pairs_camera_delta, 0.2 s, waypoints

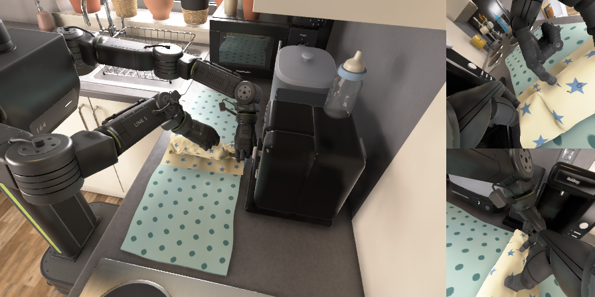R -52 -21 817, 5 41 91, 97 18 -13, 34, tips 13 7 105, 13 71 105, 5 37 62, -8 34 56, -18 33 50. L 50 32 829, -3 72 69, 8 -69 72, 0, tips 12 -33 106, 14 -43 105, 5 -38 52, -9 -36 47, -18 -35 43. Camera 615, 3 -72 -69

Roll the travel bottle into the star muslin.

R: position x=+1 y=-5 z=+9 rotation rx=+0.0 ry=-0.1 rz=+0.1 grip=-1 thumb thumb_x=+0 thumb_y=+0 thumb_z=+0 index index_x=-1 index_y=-1 index_z=+0 middle middle_x=+0 middle_y=+0 middle_z=+0 ring ring_x=+0 ring_y=+0 ring_z=+0 little little_x=+0 little_y=+0 little_z=-1 | L: position x=+0 y=+0 z=+0 thumb thumb_x=+3 thumb_y=-23 thumb_z=-10 index index_x=+4 index_y=+18 index_z=-9 middle middle_x=+0 middle_y=+0 middle_z=+0 ring ring_x=+0 ring_y=+1 ring_z=+1 little little_x=+1 little_y=+1 little_z=+1
